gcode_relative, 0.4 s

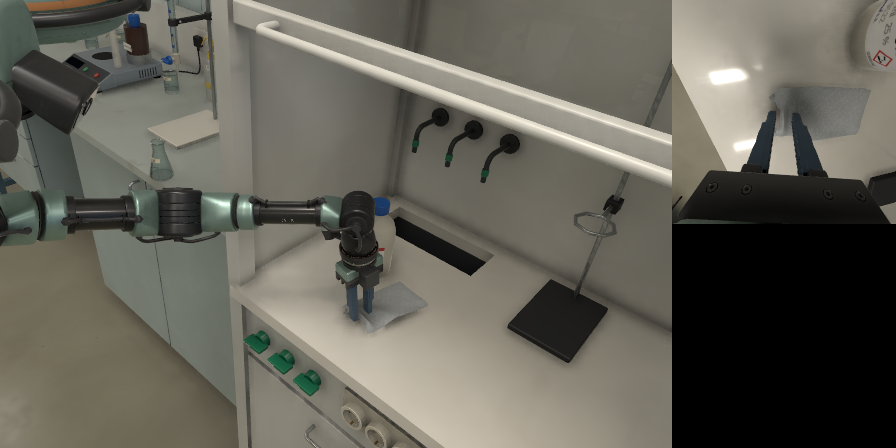R 645 143 925, 12 8 -99, 84 52 14, 23. Camera 511 -637 1676, 7 82 -57, 100 -5 6

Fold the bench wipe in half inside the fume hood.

G91 G1 X-12.6 Y-2.7 Z22.9 A-2.0 B-10.3 C15.8 S25.7
